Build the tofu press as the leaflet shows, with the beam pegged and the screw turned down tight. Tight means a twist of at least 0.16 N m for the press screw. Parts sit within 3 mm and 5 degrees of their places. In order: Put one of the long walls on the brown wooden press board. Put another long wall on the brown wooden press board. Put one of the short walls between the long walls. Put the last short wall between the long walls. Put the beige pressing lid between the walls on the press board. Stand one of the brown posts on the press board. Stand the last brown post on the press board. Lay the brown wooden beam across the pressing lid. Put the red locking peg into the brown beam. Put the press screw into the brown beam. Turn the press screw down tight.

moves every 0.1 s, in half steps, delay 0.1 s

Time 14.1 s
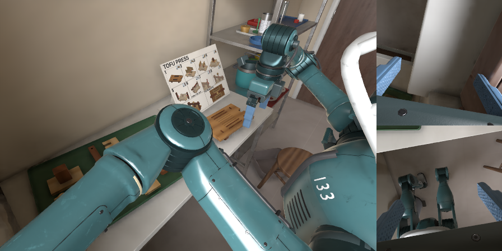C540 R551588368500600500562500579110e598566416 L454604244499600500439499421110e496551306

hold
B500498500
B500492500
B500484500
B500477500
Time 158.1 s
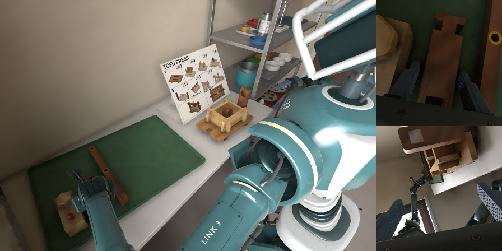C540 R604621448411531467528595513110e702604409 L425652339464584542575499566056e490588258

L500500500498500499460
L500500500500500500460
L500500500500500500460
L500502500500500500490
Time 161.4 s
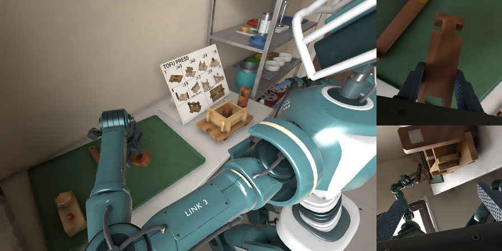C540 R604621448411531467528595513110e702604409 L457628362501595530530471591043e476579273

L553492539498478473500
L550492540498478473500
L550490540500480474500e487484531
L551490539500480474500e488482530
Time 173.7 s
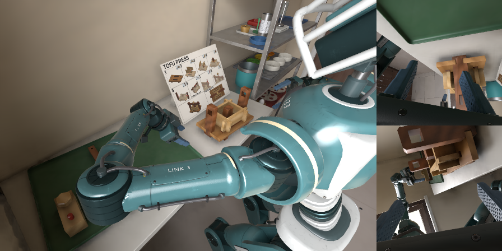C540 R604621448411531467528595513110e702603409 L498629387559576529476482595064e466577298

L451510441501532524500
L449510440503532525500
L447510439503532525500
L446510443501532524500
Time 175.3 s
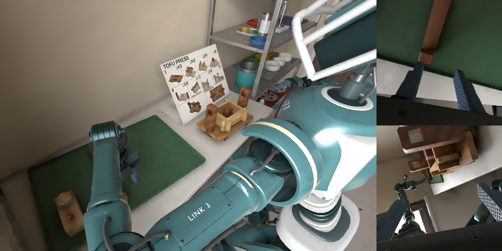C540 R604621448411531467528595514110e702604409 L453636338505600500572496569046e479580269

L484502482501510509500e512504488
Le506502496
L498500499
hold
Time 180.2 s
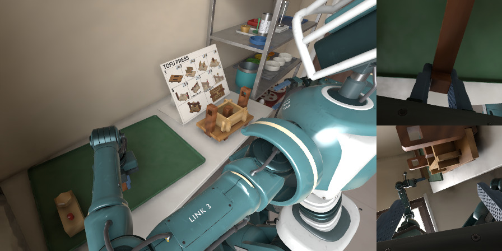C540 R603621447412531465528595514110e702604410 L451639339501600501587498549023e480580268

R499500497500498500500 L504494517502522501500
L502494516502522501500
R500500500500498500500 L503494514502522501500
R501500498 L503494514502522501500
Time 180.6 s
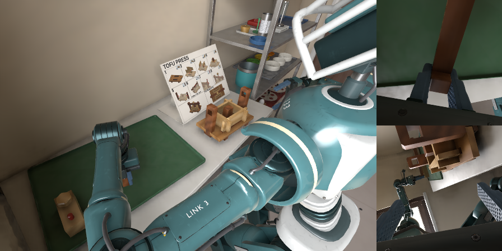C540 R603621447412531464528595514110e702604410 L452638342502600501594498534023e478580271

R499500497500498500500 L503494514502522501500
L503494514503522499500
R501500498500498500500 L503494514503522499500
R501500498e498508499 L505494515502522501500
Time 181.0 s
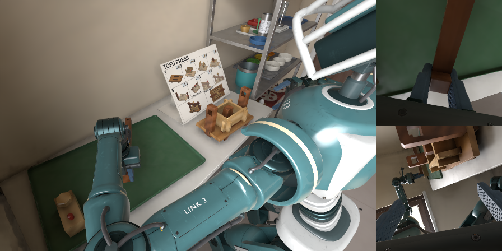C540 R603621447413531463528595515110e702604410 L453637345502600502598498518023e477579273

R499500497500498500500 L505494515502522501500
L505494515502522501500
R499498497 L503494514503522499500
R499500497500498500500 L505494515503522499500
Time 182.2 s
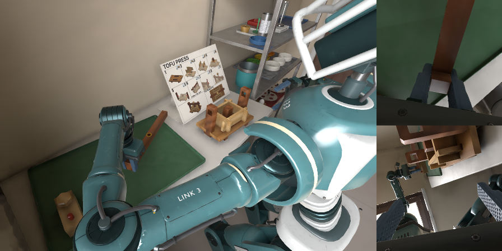C540 R603621446414531460527595516110e701606411 L455633355503600503595498468023e473577280

R499500497500498500500 L503494514501522498500
R501500498 L505494515503522499500
R501500498500498500500 L504494517503522499500
Re498508499 L502494516502522501500
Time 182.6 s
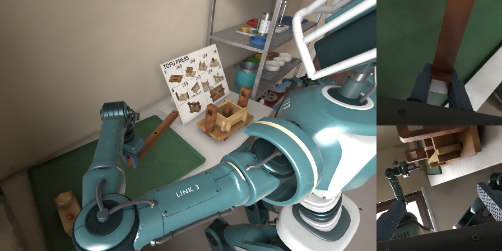C540 R603621445415531458527595517110e701605412 L456632358504600504587498450023e471577283

R499500497500498500500 L503494514502522501500
L505494515503522499500
R499500497500498500500 L505494515503522499500
L505494515503522499500
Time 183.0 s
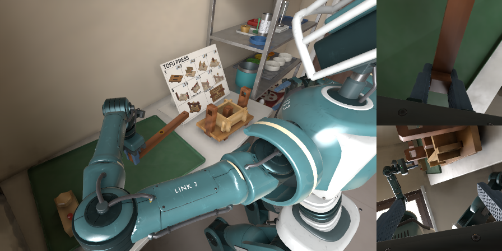C540 R603621445415531458527595517110e700606412 L456631361505600504579499438023e470576285

R501500498500498500500 L505494515501522498500
L505496513500520500500
R499500497500498500500 L505496513502516501500
L509496515503514499500
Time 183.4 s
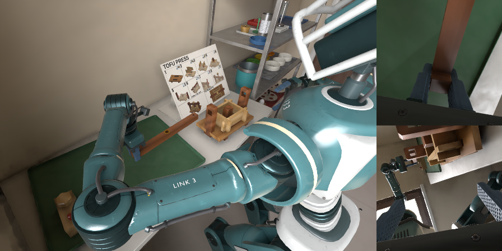C540 R603621444416531457526595517110e700606412 L457630364505600503568499426023e469576288

R499498497500498500500 L512496514501510498500
R499500497e496508500 L515496515501506498500e496490514
R501500498500498500500 L516496518501504498500
R501502498 L515498515
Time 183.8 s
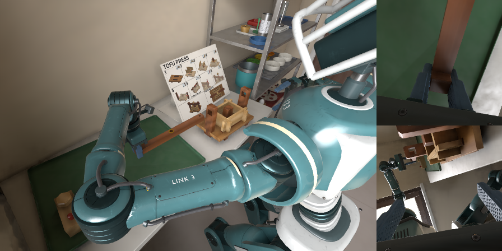C540 R603621444416531455526595517110e700606412 L460629367506600503562499421023e468575290

L512500512
hold
hold
hold
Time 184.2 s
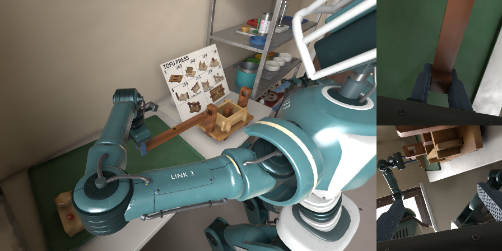C540 R603621444416531455526595518110e700607412 L462629370506600503561499421023e467574293

L505500504
L508500506
L511498509
L513498510
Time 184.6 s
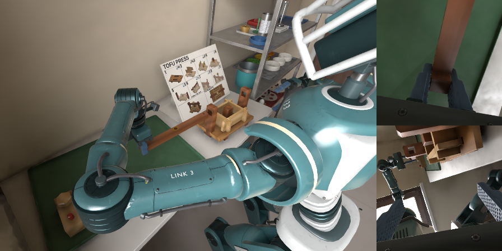C540 R603621444416531455526595518110e700607412 L463629371506600503561499421023e467574293

L513500510
L513500510
L511498509
L510498508
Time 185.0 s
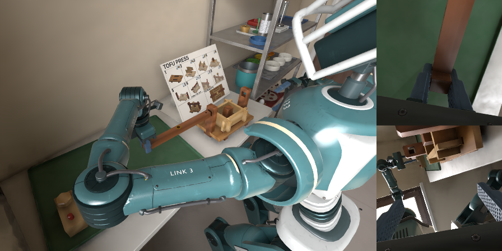C540 R603621444416531455526595518110e700607412 L466629373506600503561499421023e467574295

L508500506
L507500505
L506500502
L504500502
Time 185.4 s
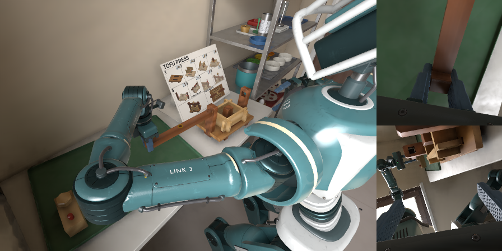C540 R603621444416531455526595518110e700607412 L467629374506600503561499421023e466573297

hold
hold
L499500502
L498504504
L498504504
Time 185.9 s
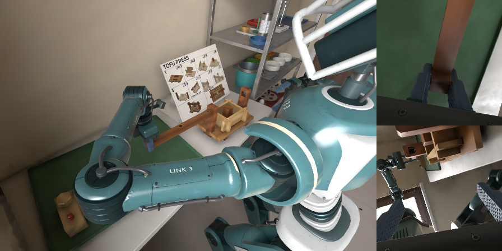C540 R603621444416531455526595518110e700607412 L468629375506600503561499421023e466573297

L500504504
hold
L499500502499500502500
hold
hold
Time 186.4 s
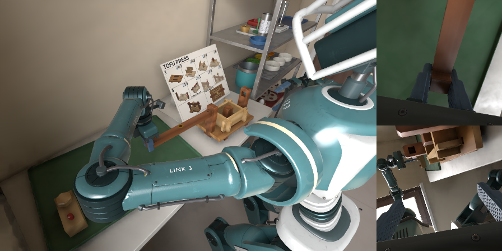C540 R603621443416531455526595518110e700607412 L467630375506600504560499420023e466574297

L501502503
hold
L503502503
L503502503
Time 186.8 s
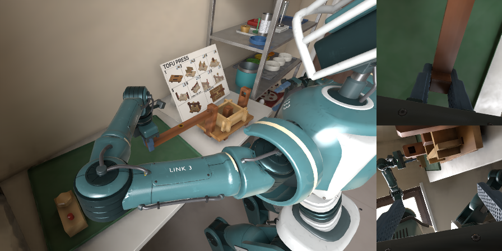C540 R603621444416531455526595518110e700607412 L468630376507600504560499420023e466574298

hold
hold
L500500500
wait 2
L503496497498498504500
L505492493496496505500
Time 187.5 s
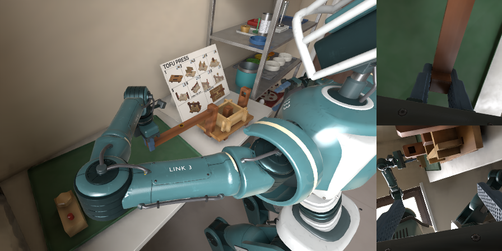C540 R603621443416531455526595518110e700607412 L468630376506600504560499420023e466574298

L508488490496494505500
L508486490496494505500
L509484489496494505500
L509484489496494505500
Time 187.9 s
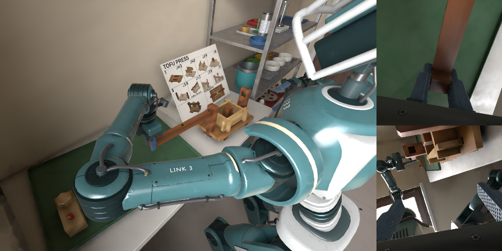C540 R603621443416531455526595518110e700607412 L470628374503600502563499423023e466573297

L510486491496494505500
L512488496496496505500
L513490499497496503500
L512494503
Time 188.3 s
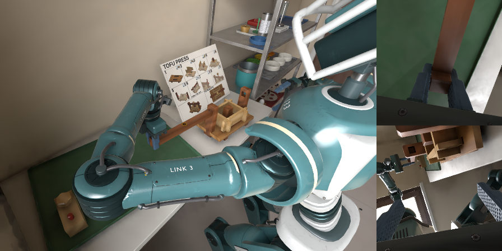C540 R603621443416531455526595518110e700607412 L472625373500600499566499425023e466572297

L512496507497498501500
L511498509
L511498509
L511500509
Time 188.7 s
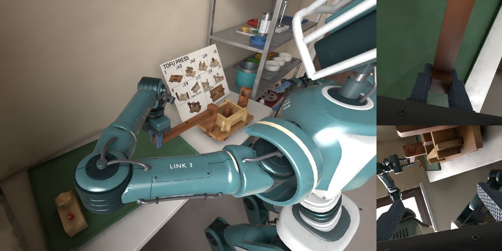C540 R603621444416531455526595518110e700607412 L475624374500600498567499426023e466571300

L511500509
L508500508
hold
hold
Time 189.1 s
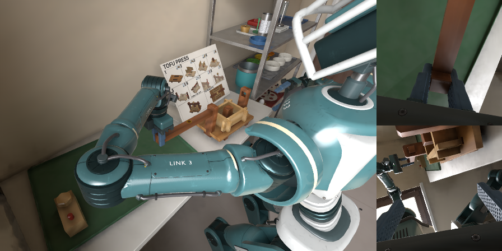C540 R603621444416531455526595518110e700607412 L477624376500600498567499426023e465571302

L500500500
hold
L502500501
L507500505
L511500511e499490513
L517500516
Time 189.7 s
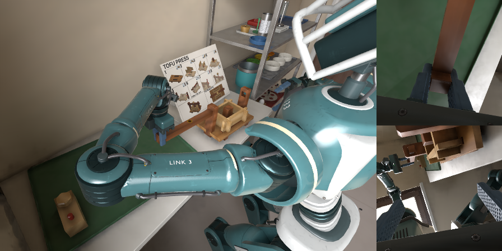C540 R603621443416531455526595518110e700607412 L478624377500600498567499426023e465570303

L520500519
L524500521
L525500519
L525500519
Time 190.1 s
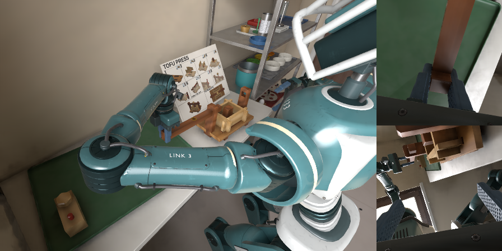C540 R603621443416531455526595518110e700607412 L482624381500600498567499426023e465569307

L524500521
L522502520
L524502521
L524502521
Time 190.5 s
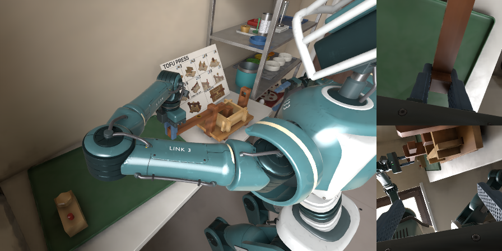C540 R603621443416531455526595518110e700607412 L487624385500600498567499426023e464568313

L523500523
L524500521
L526500522
L526502520e505486530
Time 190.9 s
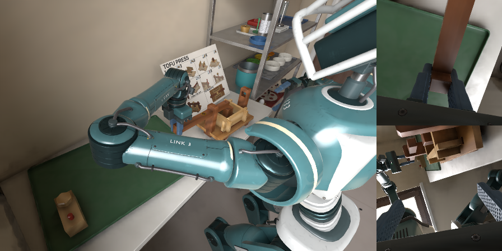C540 R603621443416531455526595518110e700607412 L493624390500600498567499426023e465567319

L525502519e505490530
L520502515e504494526
R500500500 L514502512
L508500508
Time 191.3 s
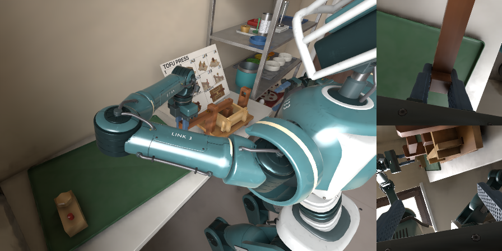C540 R603621443416531455526595518110e700607412 L497624394500600499567499426023e465566325

L504500502
hold
hold
L505500504
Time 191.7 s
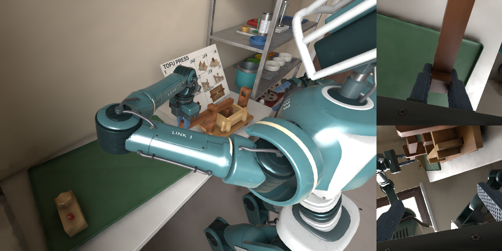C540 R603621443416531455526595518110e700607412 L498624394500600498567499426023e466565327

L511500511
L516500518
L521500522
L524500521
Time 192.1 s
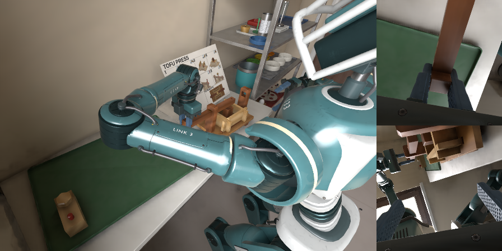C540 R603621443416531455526595518110e700607412 L501624397500600498567499426023e466565330

L526500522
L526500522
L523500523
L524500521
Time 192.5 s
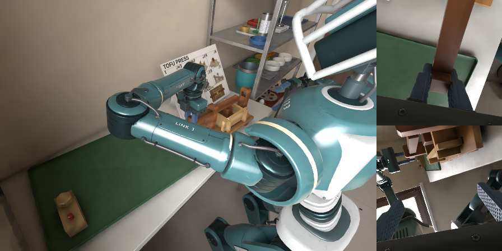C540 R603621443416531455526595518110e700607412 L506624402499600498567499426023e468564336

L524502521
L524500521
L524500521
L521500517
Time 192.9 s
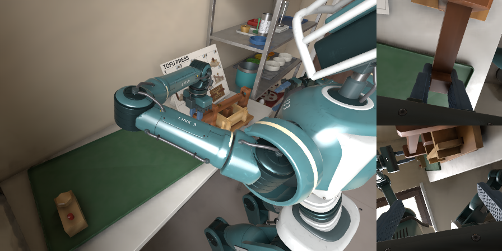C540 R603621443416531455526595518110e700607412 L511624406499600498567499426023e470564343

L514502512
L506502507
hold
hold
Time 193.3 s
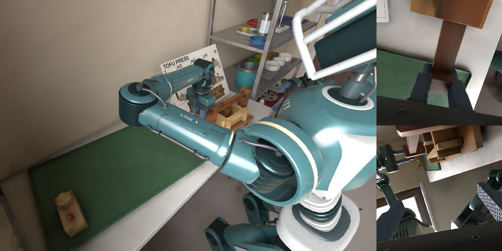C540 R603621443416531455526595518110e700607412 L513624408499600498567499426023e471564347

L505500504
L508500508500500500500
L508500508
L505500504
L504500502
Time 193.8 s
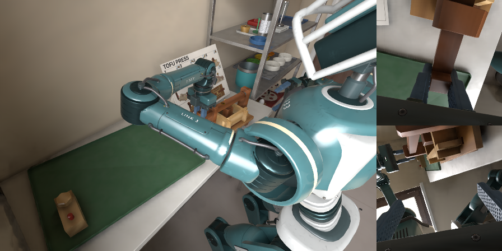C540 R603621444416531455526595518110e700607412 L515624409499600498567499426023e472564348

L505500504
hold
hold
hold
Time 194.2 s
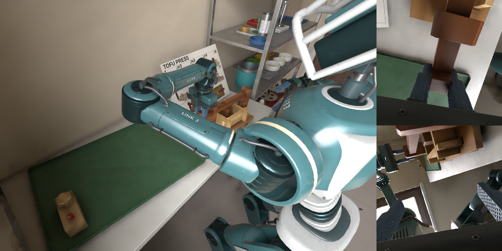C540 R603621443416531455526595518110e700607412 L515624410499600498567499426023e473564349

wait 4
L498500499
hold
hold
L500500500503500499500
hold
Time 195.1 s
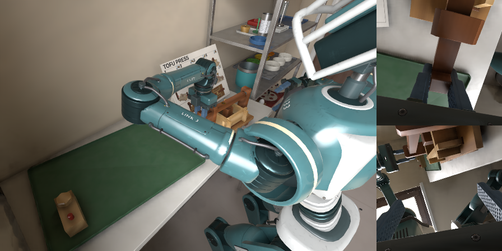C540 R603621443416531455526595518110e700607412 L515624410499600498567499426023e472564349

hold
L503498503
hold
L505500504
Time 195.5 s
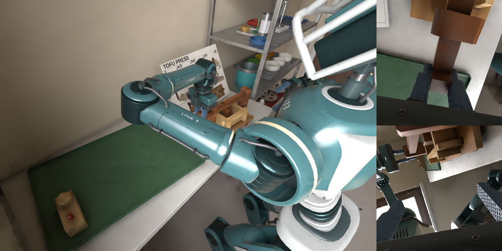C540 R603621443416531455526595518110e700607412 L515624410499600499567499426023e472564348

L505500504
hold
hold
hold
